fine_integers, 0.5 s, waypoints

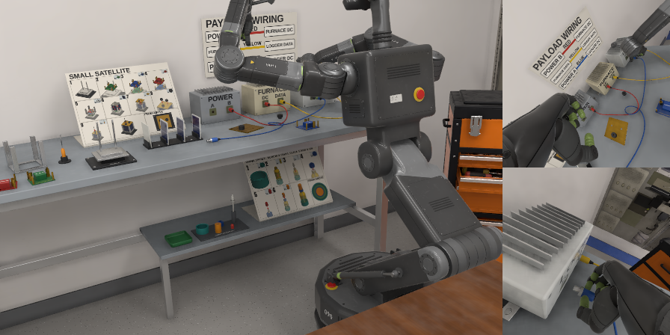R 643 -149 841, 28 2 -96, 0 -100 -2, 4, tips 18 32 107, 19 58 108, 7 46 63, -11 43 55, -22 42 50. L 450 314 1137, 0 0 -100, -92 40 0, 18, tips 17 -24 107, 17 -70 108, 6 -43 74, -10 -40 66, -22 -39 60. Base. Camera -1292 1210 1341, 84 -43 -33, -47 -88 -4
64279,-14895,84061,-30947,30,-4415,423,1799,3237,10692,1864,5755,10819,651,4565,6265,-1060,4288,5533,-2202,4201,5029,44989,31365,113710,17156,-26274,21,1812,1707,-2351,10667,1711,-6986,10768,603,-4339,7398,-958,-4028,6588,-2165,-3909,5994,0,0,0

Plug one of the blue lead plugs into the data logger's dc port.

66615,-14824,84136,-30856,-81,-4615,0,1872,4769,9904,2231,3954,9518,653,4563,6273,-1083,4307,5493,-2154,4201,5034,44968,31340,113747,17152,-26278,27,1823,1717,-2286,10644,1713,-6991,10764,653,-4358,7431,-959,-4032,6601,-2152,-3909,5998,-4,-6,0
